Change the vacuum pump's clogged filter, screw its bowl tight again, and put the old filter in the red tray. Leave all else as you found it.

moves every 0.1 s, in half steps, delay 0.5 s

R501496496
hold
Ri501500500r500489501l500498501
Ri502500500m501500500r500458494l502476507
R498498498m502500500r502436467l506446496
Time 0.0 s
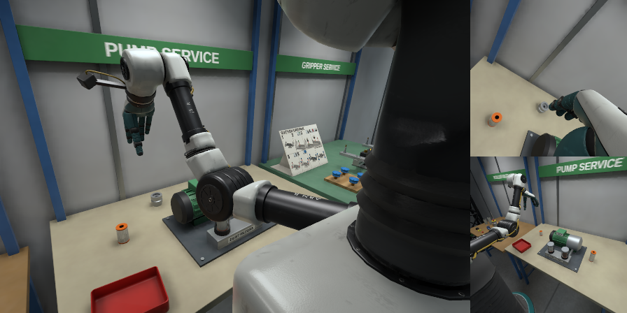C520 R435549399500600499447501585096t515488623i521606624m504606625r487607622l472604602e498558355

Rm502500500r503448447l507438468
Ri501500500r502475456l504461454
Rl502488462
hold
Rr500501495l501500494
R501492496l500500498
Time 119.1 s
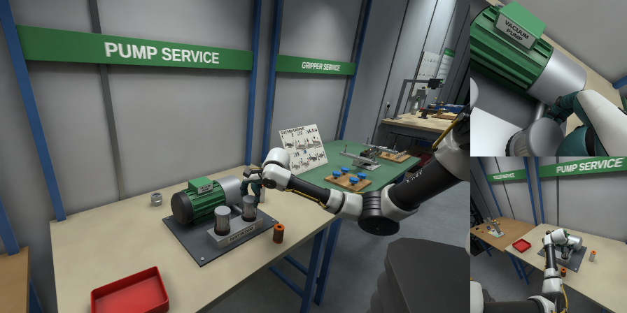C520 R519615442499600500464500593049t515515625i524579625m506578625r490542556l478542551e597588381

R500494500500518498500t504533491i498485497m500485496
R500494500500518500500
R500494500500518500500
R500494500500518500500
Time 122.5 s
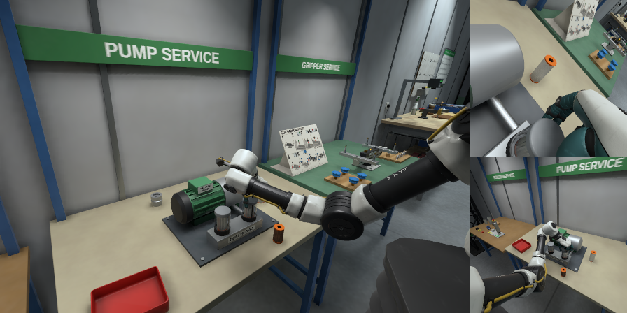C520 R519615441499600501552500586049t513514624i524578626m507579625r490543556l478542551e572582375

R502496498500510500500
R502496498500508500500
R502496498500506500500
hold
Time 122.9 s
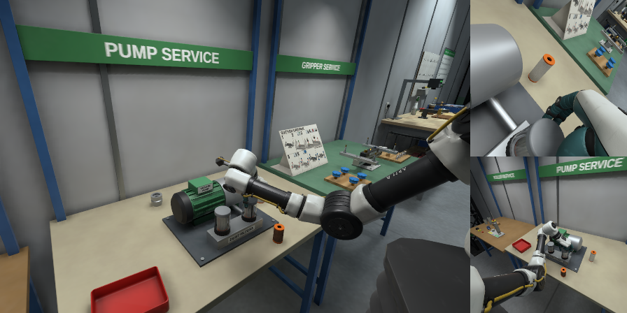C520 R519615441499600501553500585049t513514624i524578626m507579625r490543556l478542551e572582375

Rt510534491i497484497
hold
hold
R502496498500506500500
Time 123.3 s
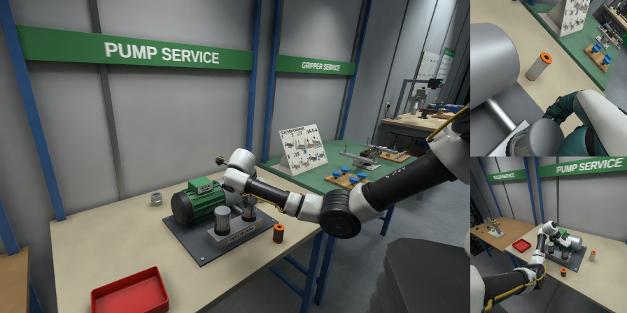C520 R519615441499600501556500583049t514514624i524578626m506579625r490543556l478542551e571582375

R500496500500508500500
R500496500500510500500
R500496498500508500500
R502496498500506500500
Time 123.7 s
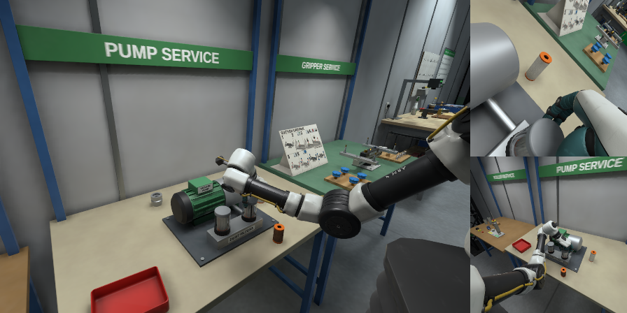C520 R519615441499600501557500582049t515514624i523579626m506578625r490543556l478542551e571581375

hold
R502496498500504500500
hold
hold
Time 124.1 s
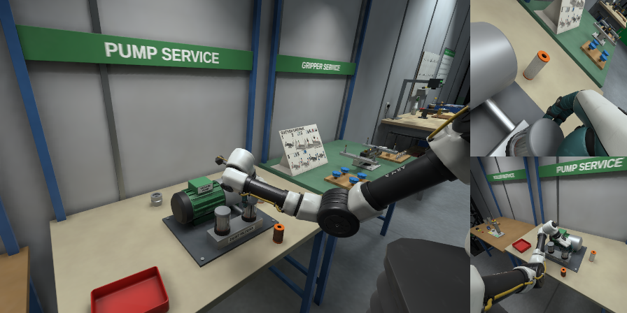C520 R519615441499600500560500580049t515514624i523579626m506578625r490543556l478542551e569581375

R500496498500508500500
R500496498500514500500
R500496498500518500500
R502496498500516500500
R502496498500512500500
hold
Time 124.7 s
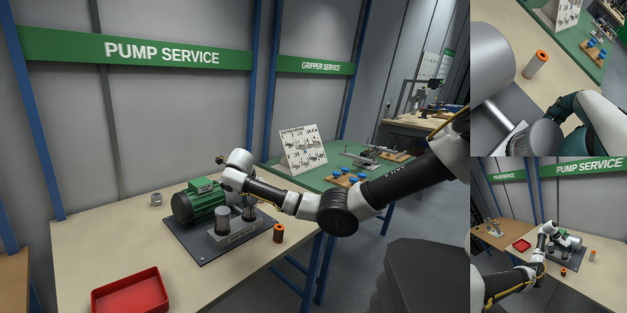C520 R519615441499600500561500579049t515514624i523579626m506578625r490543556l478542551e569580375

hold
Rt510526495i498488498m499489498
R502498498t503509499i499496499m500496499
Rt500499500i500501500m500501500
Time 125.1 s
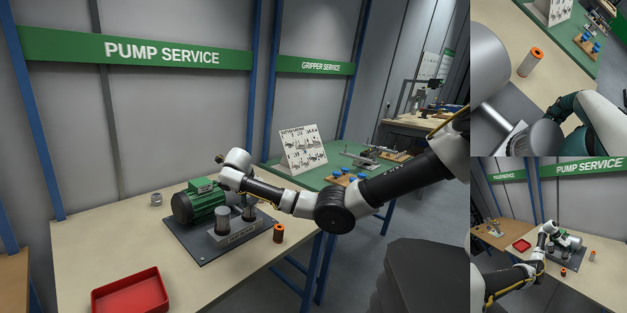C520 R519615441500600500568500574049t513514624i524578625m507579625r490543556l478542551e567579376

R502496498t500497500i500503500m500503500
Rt501496500i500505500m500505500
R500490498500500500500t503486500i500515500m500515500r500498504l500499504
R501474496500494500500t504486500i500511500m500511500r500499504l500499503
R503456495500486500500t502492500m500507500r500498507l501498506
R519446488500472500500t501500500l500500503
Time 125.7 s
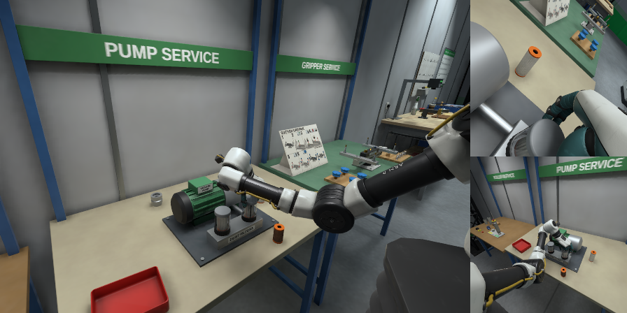C520 R519615442500600500569500572054t511511624i524580625m507580625r490543556l478542551e566578376

R536452477500462498500t500503500r500500504l500500503
R554488466500456498500t500503500r500500502l500500502
R566526459498456500500r500500502
R573550456498458500500
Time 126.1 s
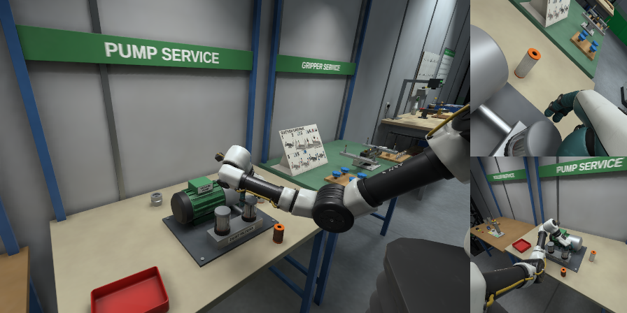C520 R519611441500600500566500575079t515498624i524592625m507592625r490541560l478540554e567579376

R573556456500462500500r500500502l500500501
R566554459500468500500
R556548465500472500500
R540534474500478500500
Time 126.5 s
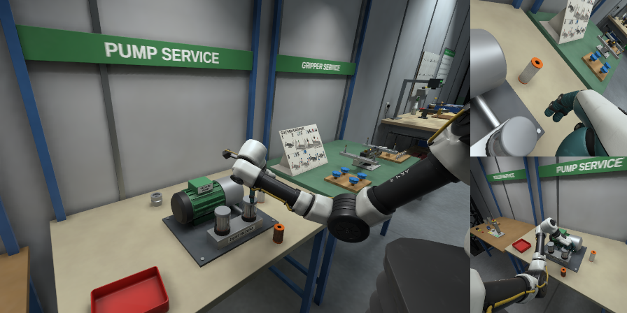C520 R527607437500600500546500589076t515501624i524592625m507592625r490541564l478540558e577585375

R526522481500486500500l501499501
R512510490500494500500
hold
R500498498
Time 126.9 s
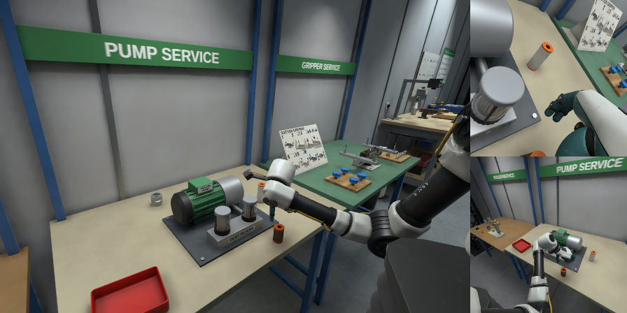C520 R542619428500600500520500598076t515502624i524592625m507592625r490541566l478540559e606594370

hold
hold
hold
hold
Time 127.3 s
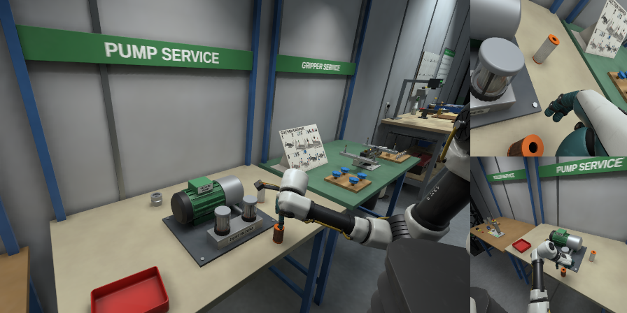C520 R546623426500600500513500599076t515502624i524592625m507592625r490541566l479539560e613595369

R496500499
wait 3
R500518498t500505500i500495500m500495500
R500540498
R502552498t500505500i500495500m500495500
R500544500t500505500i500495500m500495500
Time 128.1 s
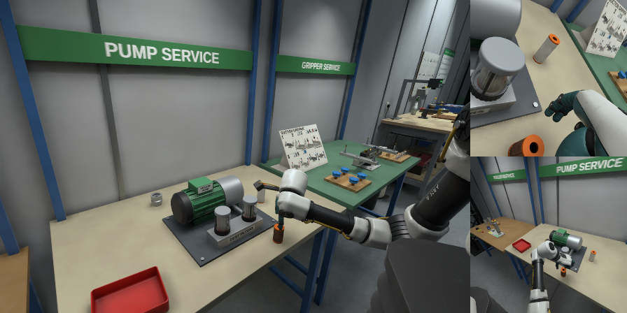C520 R545623426500600500513500599076t515502624i524592625m507592625r490541566l479539560e613595369

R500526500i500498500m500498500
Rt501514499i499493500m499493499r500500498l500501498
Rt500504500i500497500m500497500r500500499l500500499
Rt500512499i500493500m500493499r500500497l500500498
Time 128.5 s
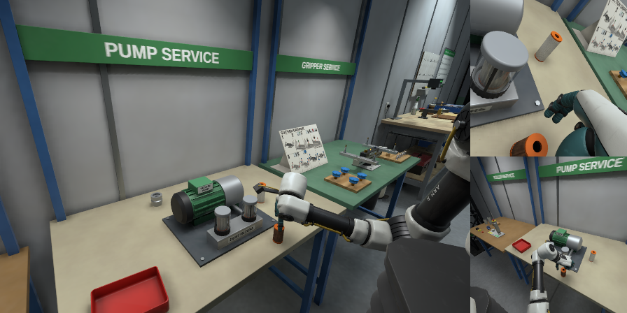C520 R546627426500600500513500599069t515505624i524588625m507589625r490541566l479539560e613595367

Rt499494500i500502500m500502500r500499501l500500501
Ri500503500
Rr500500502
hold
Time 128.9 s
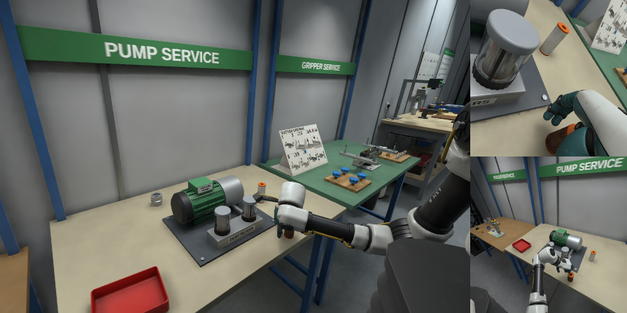C520 R546633427500600500513500599058t515511624i524584625m507584625r490541566l479539559e614596366

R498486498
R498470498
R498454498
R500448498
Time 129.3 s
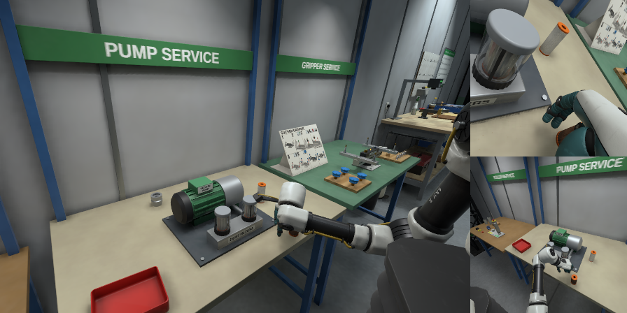C520 R546633426500600500513500599056t515512624i523583625m506583625r490540566l479539559e614596366

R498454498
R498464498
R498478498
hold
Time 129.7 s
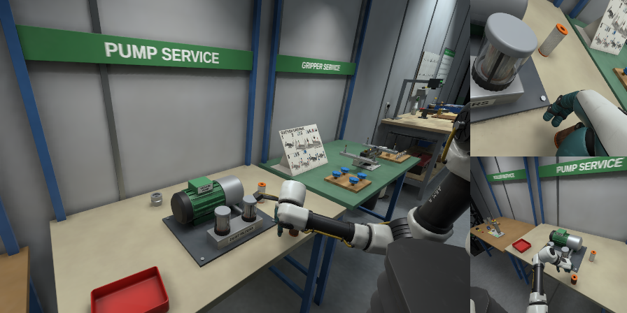C520 R546631426500600500513500599058t515510624i524583625m506583625r490540566l479539559e614595366

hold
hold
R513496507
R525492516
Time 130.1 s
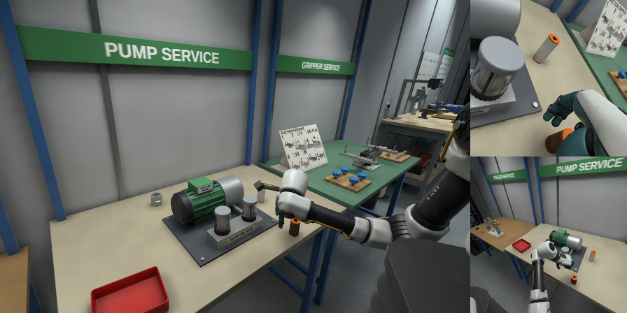C520 R546622426500600500513500599058t515510624i524583625m506583625r490540566l479539559e613594369

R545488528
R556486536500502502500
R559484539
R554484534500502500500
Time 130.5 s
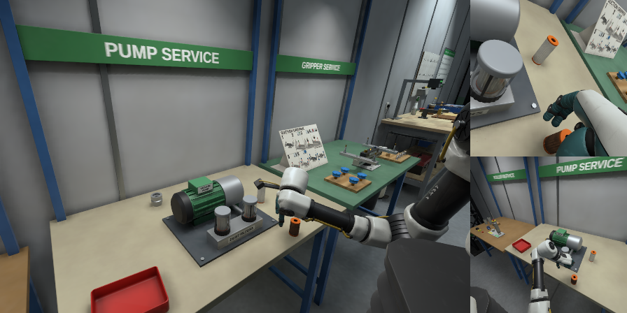C520 R546622426500600500513500599058t515510624i524583625m506583625r490540566l479539559e613594369

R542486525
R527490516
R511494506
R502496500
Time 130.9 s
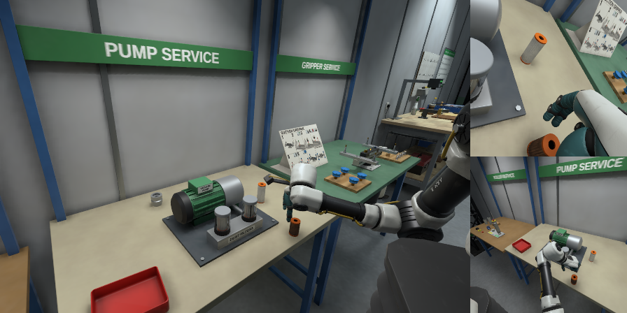C520 R557620434499600500514500599058t515510624i524583625m506583625r490540566l479539559e629585383

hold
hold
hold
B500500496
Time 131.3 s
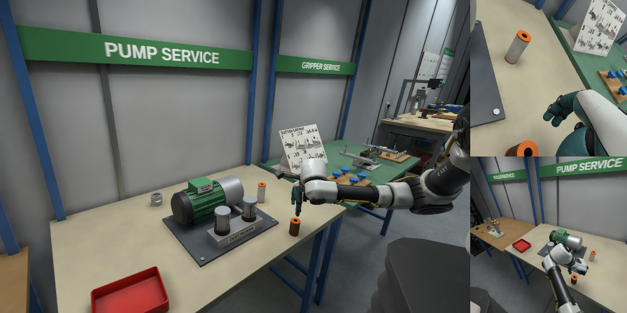C520 R563618438500600500515500599058t515510624i524583625m506583625r490540566l479539559e638575393

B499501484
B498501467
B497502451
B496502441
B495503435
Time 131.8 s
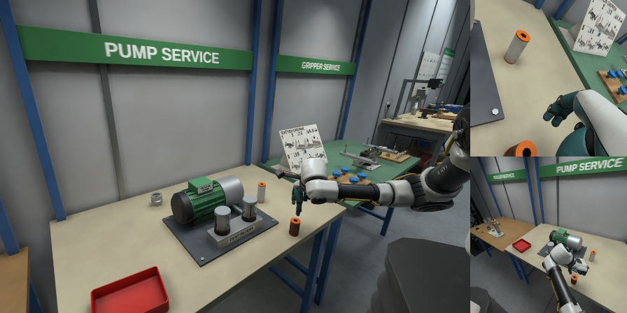C520 R563618438500600500515500599058t515510624i524583625m506583625r490540566l479539559e639574394

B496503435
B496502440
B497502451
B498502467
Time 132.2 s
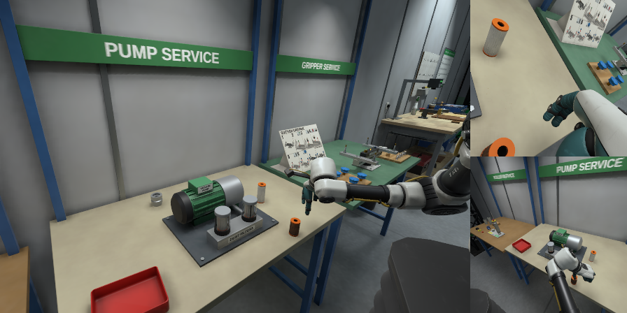C520 R580618440500600500526500597058t515510624i524583625m506583625r490540566l479539559e652574386

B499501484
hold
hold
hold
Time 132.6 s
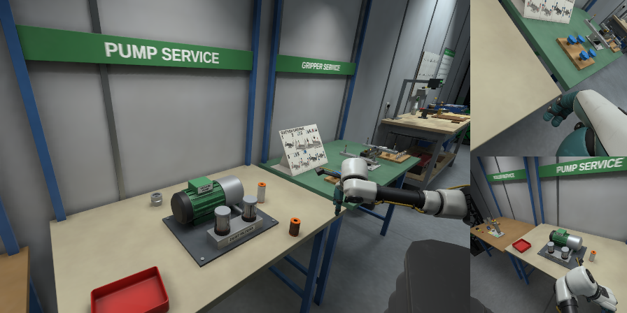C520 R608618439500600500543500590058t515510624i524583625m506583625r490540566l479539559e668574374

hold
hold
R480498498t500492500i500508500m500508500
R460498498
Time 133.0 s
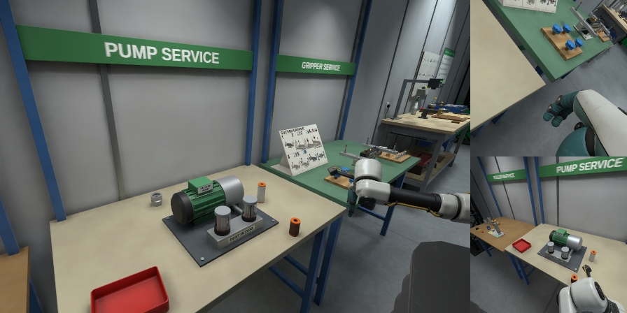C520 R615618438500600500547500588058t515510624i524583625m506583625r490540566l479539559e670574371

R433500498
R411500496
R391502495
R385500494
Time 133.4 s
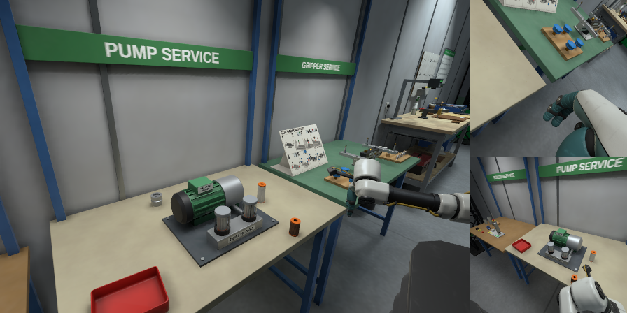C520 R614618438500600500547500588058t515510624i524584625m506584625r490540566l479539559e669576370

R383500494
R385500494
R389500495
R395502494
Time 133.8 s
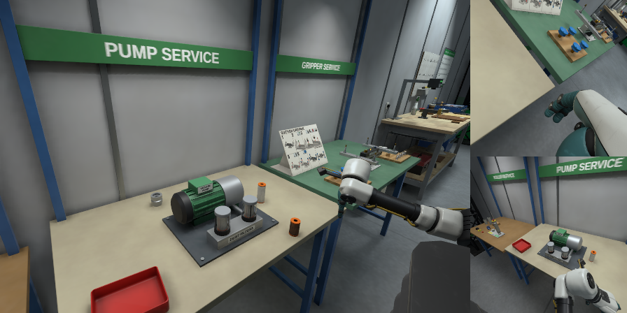C520 R600618438500600500547500588074t514503624i524591625m506591625r490540566l479539559e643591363

R424514494
R454524494
R482520496
hold
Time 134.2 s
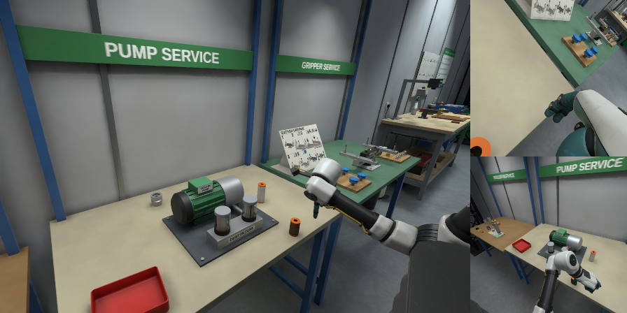C520 R580619437500600500547500588074t514503624i524591625m506591625r490540566l479539559e620595358

hold
R501496496500502500500
hold
hold
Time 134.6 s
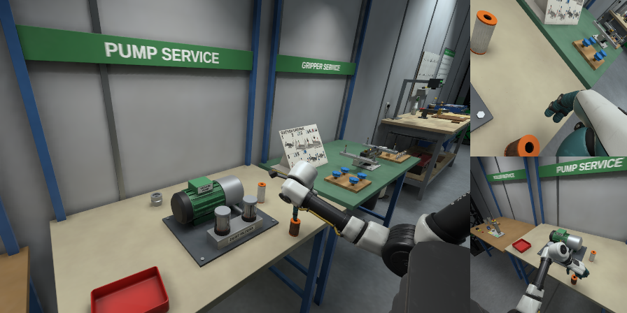C520 R563623436501600500547500588074t514503624i524591625m506591625r490540566l479539559e604593356

R502520500t501507500i500495500m500495500
R502540500
R504550501t500507500i500495500m500495500
R502542500t500501500i501500500m500499500
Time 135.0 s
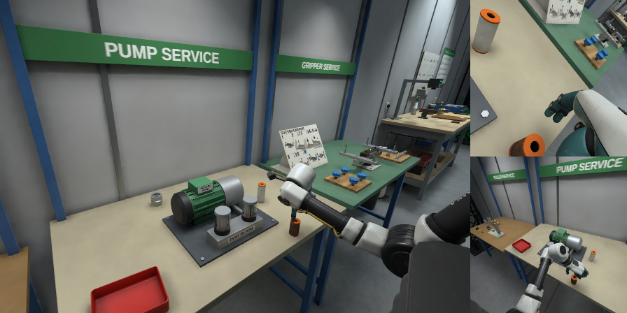C520 R563623436500600500548500588074t514503624i524591625m506591625r490540566l479539559e603593355

R502526498t500507500i500497500m500497500r500500499
Rt500501500r500500499
Rt500506500i499497500m500497500
Rt500498500i500499500r500500501
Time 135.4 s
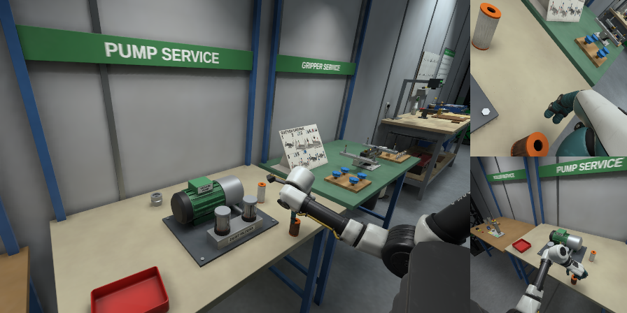C520 R563627436500600500548500588066t515507624i524588625m506588625r490540566l479539559e604593355

Rr500500501
hold
hold
hold
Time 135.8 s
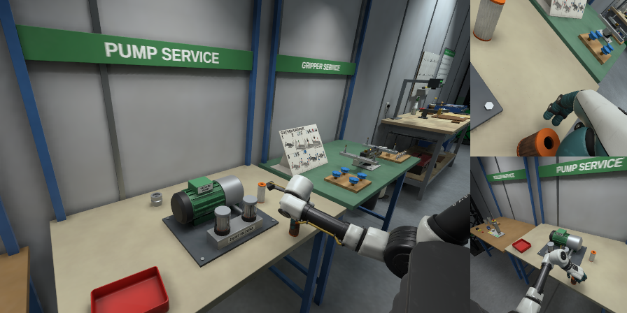C520 R564633437500600500548500588057t515512624i524584625m506584625r490540566l479539559e605593355

hold
Rt500505500i500495500m500495500
hold
Rt500505500i500495500m500495500
Rt500504500i500495500m500495500
Rt500504500i500495500m500495500
Ri500495500m500496500
Rt500503500i500495500m500496500
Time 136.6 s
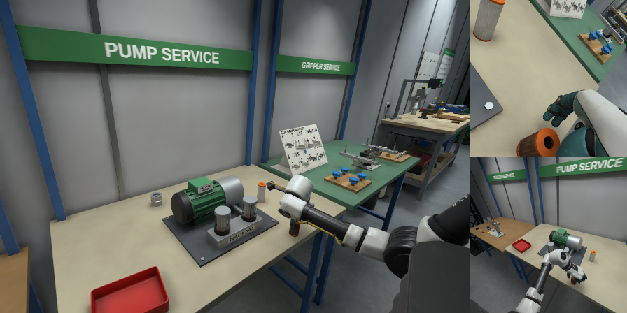C520 R564633437500600500548500588056t515511624i524583625m506582625r490540566l479539559e605593355

Rt500504500i500495500m500496500
Ri500495500m500496500
Rt500504500i500495500m500496500
Rt500499500i500494500m500496500
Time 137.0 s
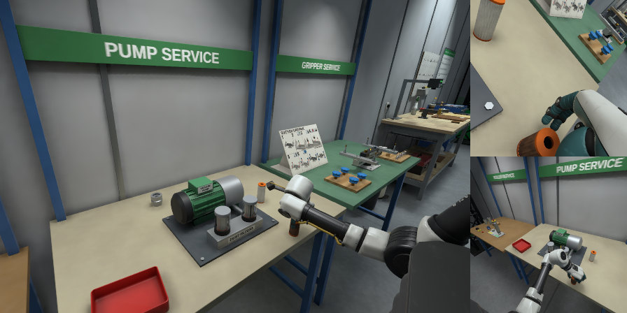C520 R564633437500600500548500588043t515517624i524576626m506575625r490540566l479539559e605593355

Rt500501500i500499500m501500500
Rt501511498i499496499m500497499r500500498l500500499
Rt502522495i499493497m500493497r500500497l500500497
Rt502527492i498488496m499489496l501500497
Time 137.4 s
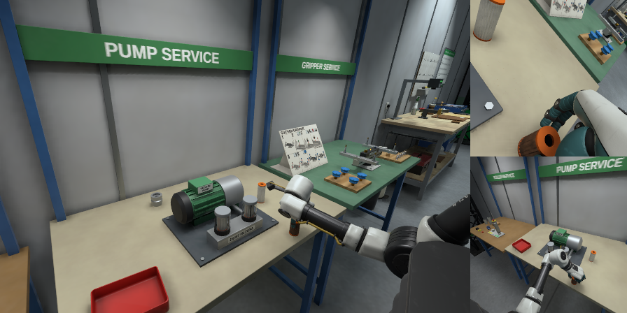C520 R564633437500600500548500588034t515521624i524570626m506570625r490540566l479539559e605593355

Rt502524493i498487496r500500497
Rt502524493i498486496m500487496r500500497l501501498
Rl501500498
R500488498r500500497l500500498
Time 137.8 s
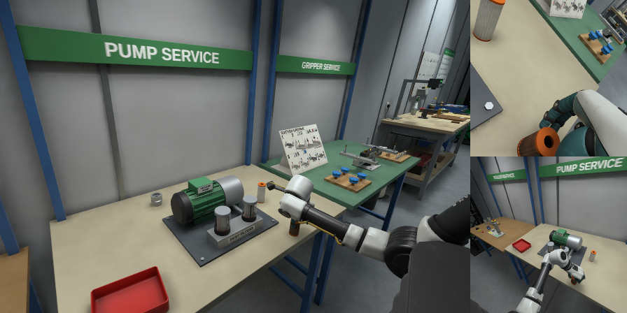C520 R564633437500600500548500588033t515521624i524568626m507569625r490540566l479539559e605593355

R500470498t502525493r500500497l500500498
R500448498
R500430498r500501497l500501498
R500416498
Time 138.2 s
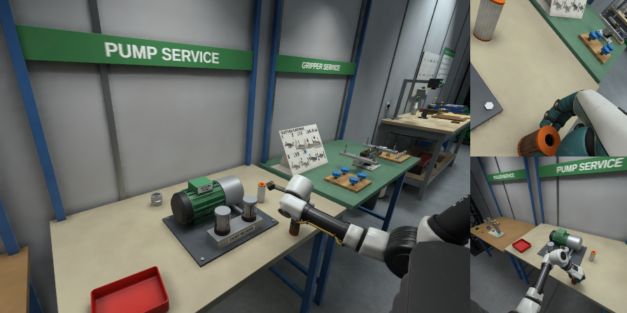C520 R564633437500600500548500588030t516524624i524568625m506569625r490540562l479540556e605593355

R500410498
R498410498r499501499l500501499
R501416496
R500426498
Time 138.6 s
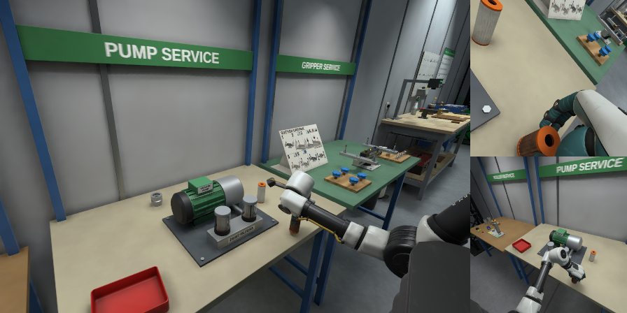C520 R564627437500600500548500588030t515523624i524567625m507568625r491540559l479540553e604593356

R500446498r500501499
R500468498
R501484496
hold
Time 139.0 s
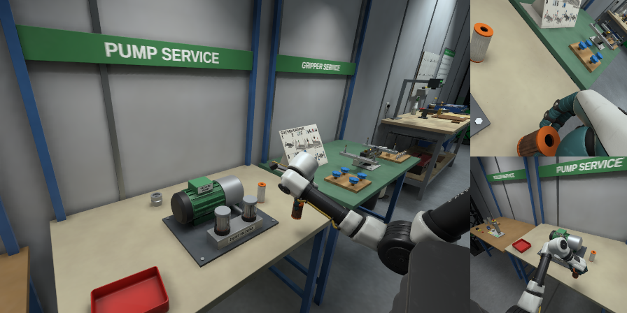C520 R564610437500600500548500588030t515523624i524567625m507568625r490541557l478541552e601591359

hold
hold
B500500503
B500500513
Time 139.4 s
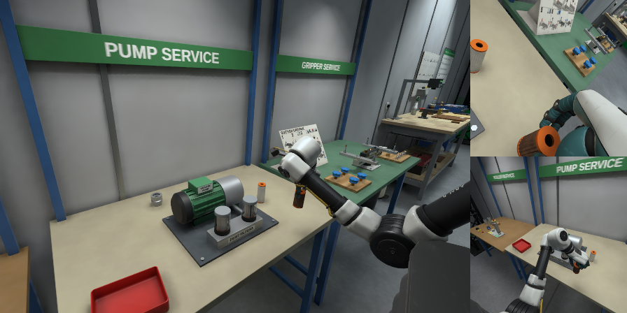C520 R564601437500600500548500588030t515523624i524567625m507568625r490542556l478542551e599589361

B500500528
B500500542
B500500554
B500500564
B500500570
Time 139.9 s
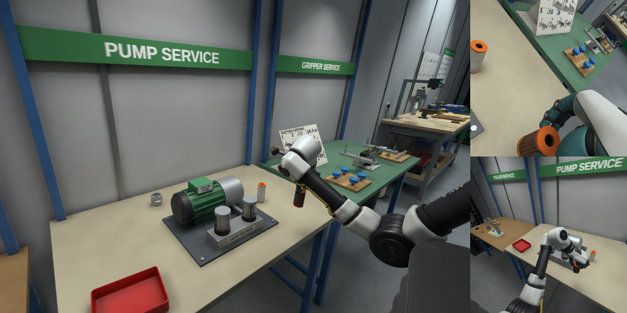C520 R563601436500600500547500588030t515523624i524567625m507568625r490542556l478542551e598589361

B500500573
B500500572
B500500568
B500500561
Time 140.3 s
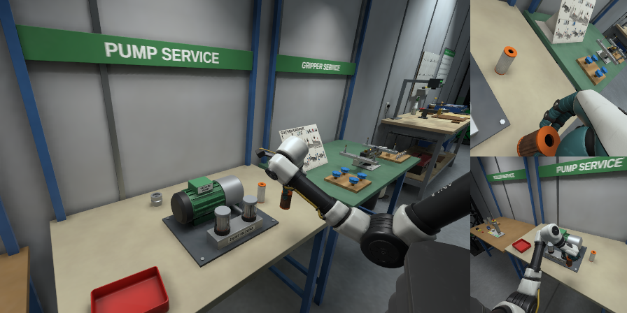C520 R544601430500600500535500594030t515523624i524567625m507568625r490542556l478542551e588589360

B500500551
B500500538
B500500525
hold
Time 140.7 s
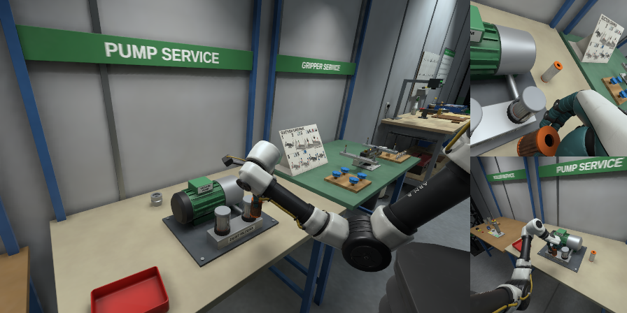C520 R516601415500600500514500599030t515523624i524567625m507568625r490542556l478542551e574589356

hold
hold
hold
hold
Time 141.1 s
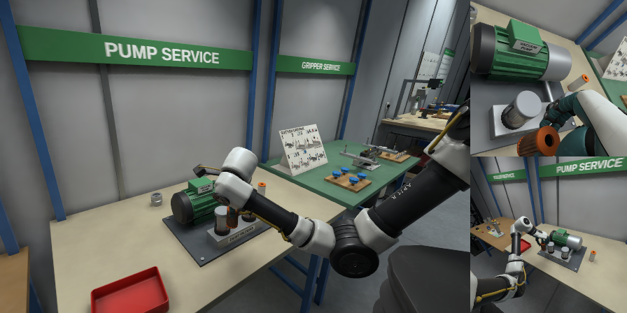C520 R500601402500600500500500600030t515523624i524567625m507568625r490542556l478542551e567589352

hold
R490500490500496500500
R476504479500490500500
R456512464500482500500
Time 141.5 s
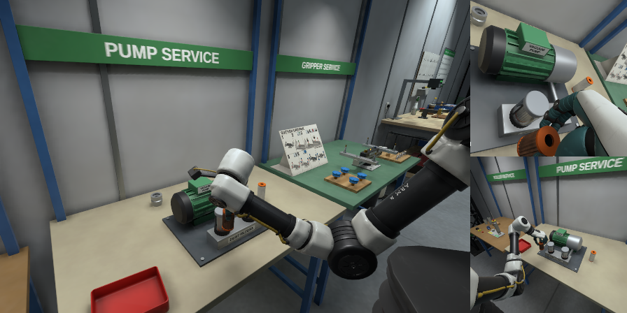C520 R499601401500600500499500600030t515523624i524567625m507568625r490542556l478542551e566589352

R439518452500476500500
R424524445502470500500
R417526440502466502500
R415526437500466502500
R414526435500466502500
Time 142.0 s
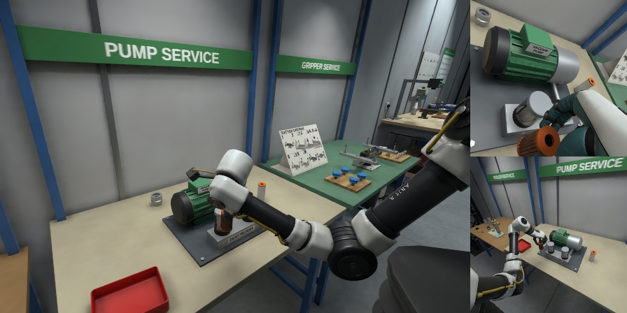C520 R497601399500600500496500600030t515523624i524567625m507568625r490542556l478542551e565589351

R414526435500464502500
R414528435500464502500
R413526437500466502500
R417526440500468502500
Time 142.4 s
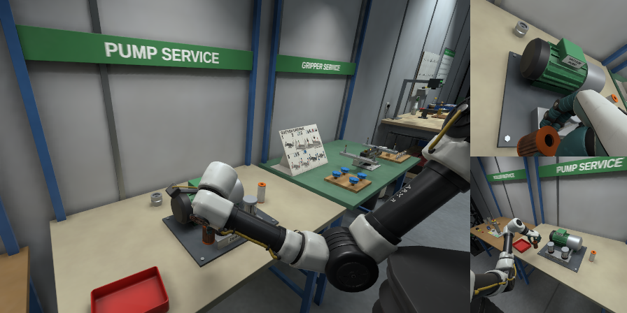C520 R482607389501600500476500597030t515523624i524567625m507568625r490542556l478542551e560586342

R428522446500470502500
R444516455500476502500
R463508470500484502500
R477504481500490502500
